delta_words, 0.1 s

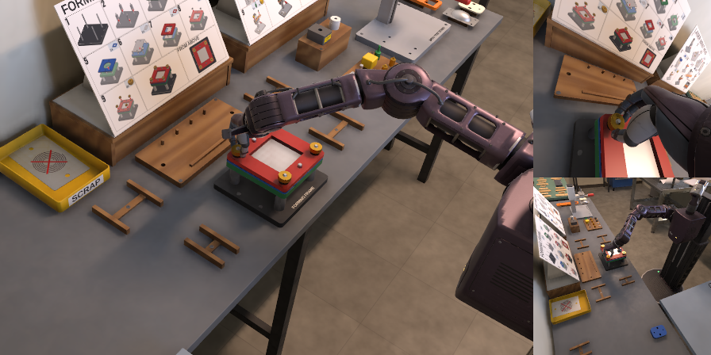R 51 966 1090, 0 100 2, -32 -1 95, 19, tips 9 23 104, 20 56 105, 4 53 104, -8 36 47, -18 35 43. Base. Camera 1080, 8 69 72, 99 -11 0

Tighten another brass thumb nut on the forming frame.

R left 2 down 1 near 2 tipnear 1 open 7t501496500i500504500m500505500r499500500l501499500 B500500500
